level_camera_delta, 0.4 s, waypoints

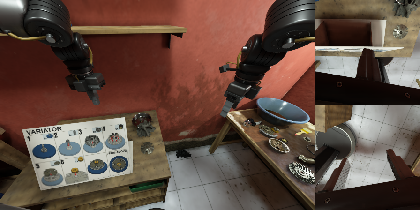R 279 271 308, 0 100 0, 80 0 60, 70. L -260 270 355, 0 100 0, 100 0 -4, 0. Base. Camera 622, 0 63 78, 100 0 0

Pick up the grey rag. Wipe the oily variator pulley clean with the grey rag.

R498499500500500500500 L498500499500499500500 B500500485
